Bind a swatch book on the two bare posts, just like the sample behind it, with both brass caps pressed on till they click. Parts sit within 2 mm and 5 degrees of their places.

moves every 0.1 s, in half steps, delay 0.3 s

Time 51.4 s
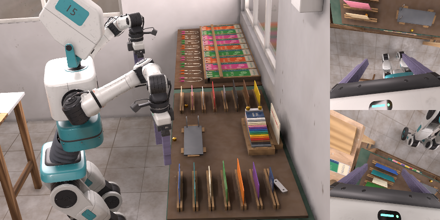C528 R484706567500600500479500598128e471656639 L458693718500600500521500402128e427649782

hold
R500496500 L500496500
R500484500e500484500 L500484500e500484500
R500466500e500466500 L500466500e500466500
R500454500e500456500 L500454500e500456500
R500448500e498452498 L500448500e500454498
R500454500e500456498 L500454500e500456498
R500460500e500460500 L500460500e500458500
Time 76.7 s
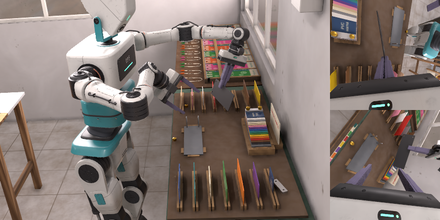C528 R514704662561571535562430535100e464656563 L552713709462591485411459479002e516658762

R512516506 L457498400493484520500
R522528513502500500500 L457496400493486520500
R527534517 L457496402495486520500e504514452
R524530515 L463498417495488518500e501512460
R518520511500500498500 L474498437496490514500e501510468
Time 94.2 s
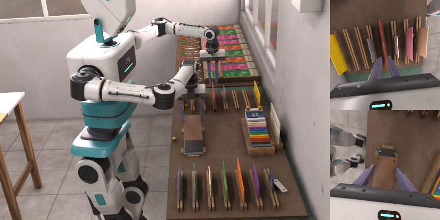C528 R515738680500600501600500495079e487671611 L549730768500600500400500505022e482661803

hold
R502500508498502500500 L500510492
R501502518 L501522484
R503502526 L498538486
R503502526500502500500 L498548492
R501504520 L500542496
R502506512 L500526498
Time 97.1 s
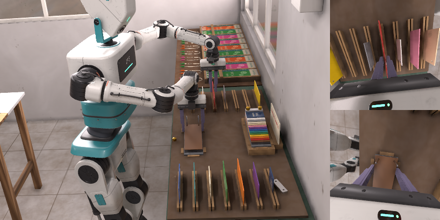C528 R516754687500600500600500494089e486679619 L549741765500600500400500505003e484663801

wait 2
R500482500 L500486500
R500460500 L500466500
R500434498500500498500 L500436500
R498416496500498496500 L500414498
R500422488502492490500 L498414490500500502500
R503440480505488484500 L495426478500498506500
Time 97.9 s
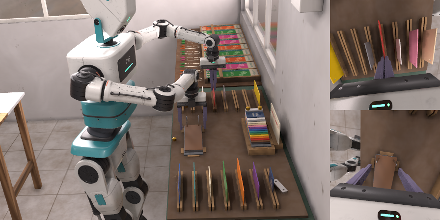C528 R516750687500600500600500494100e486676618 L549738765500600500400500505002e484662802

R503454474505484478500e501486472 L492450452500492512500e535484477
R503464470505480474500e492480440 L487472425497488518500
R503468468507478470500e487478425 L483486407495486520500
R503466466507480470500 L480494395495486522500
R501466468507480472500 L480496393495484524500
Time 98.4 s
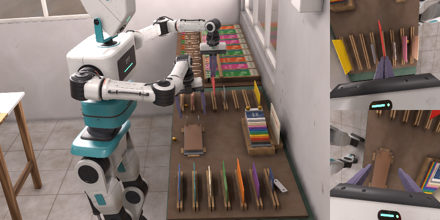C528 R517731683513599503599487502100e487668609 L548718759496600499400496502002e487659799

R501466470505480472500 L480498393493484524500e552502444
R503464470505480472500 L480496393493484522500e546500442
R503464470505480472500 L480496393493484522500e542506439
R501464470507478470500 L480496393493484522500e540510435
R501466472507478472500 L482496393493484522500e538508431
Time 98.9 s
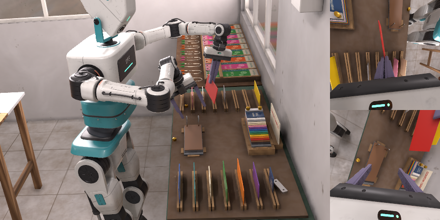C528 R517722674539591515589459520100e482663589 L543716731475596492404474488002e503659785

R501470474505482474500 L482494393493484522500e532506433
R503474478505484478500 L482494393495484522500
R508490490503490484500 L482494393495484522500
R514504498502494492500 L482494393493484522500
R512512504 L484494393493484522500
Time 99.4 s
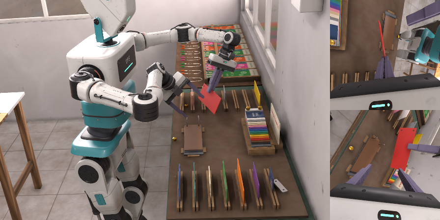C528 R518712666558576530569435532100e471662571 L538714701457588482415453476002e514661766

R510510504 L484494395493484522500
R506506504 L485496411495486520500e504512438
L488494432496488514500e504506452
L493496460496494508500e501500474
L497500482498498502500e500498490
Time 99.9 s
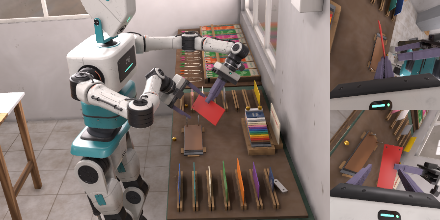C528 R521712665561571535562429535100e468665568 L533713671442576470432435467002e520666745

L500500496500498500500e500502500
hold
hold
hold
R508510504
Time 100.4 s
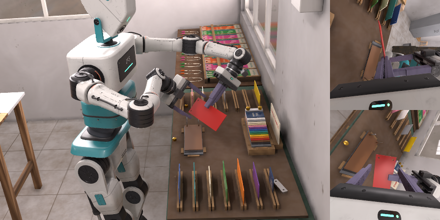C528 R521712666561571535562429535100e468665568 L531712661438571465438429465002e520666737

R516518509
R516518509
R512514506
R506508504500500498500
hold
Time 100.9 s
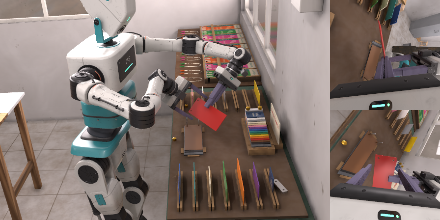C528 R523715667561571535562430535100e469666569 L531712661438571466438429465002e520666738

hold
R500500500500500500469
hold
hold
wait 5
R500498500
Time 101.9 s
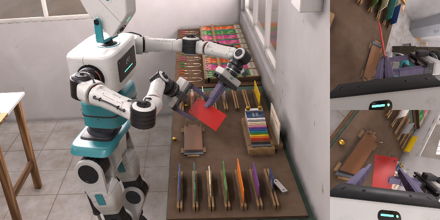C528 R524716668562571535561429535100e470668570 L531712661438571465438429465002e520666738

hold
hold
hold
hold
L500500500500500500520
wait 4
